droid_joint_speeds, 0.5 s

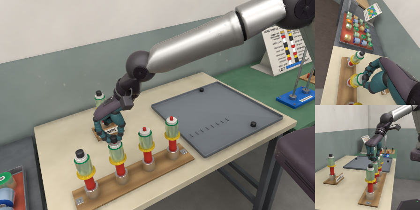R joints -73 41 2 69 -3 35 0, 234 643 198, 1 -5 -100, 26 96 -4, 14, tips 15 31 124, 23 60 125, 7 60 125, -10 43 56, -22 42 51. Torso joints 630. Base. Camera -308 597 628, 83 -14 -53, -21 -97 -7

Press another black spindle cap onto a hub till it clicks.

[0.00, 0.02, 0.00, 0.02, 0.00, -0.04, 0.00, 1.00, 0.000, 0.000, 0.000, 0.000, 0.000, 0.000, 0.000, 0.000, 0.000, 0.000, 0.000, 0.000, 0.000, 0.000, 0.000, 0.000, 0.000, 0.000, 0.000]
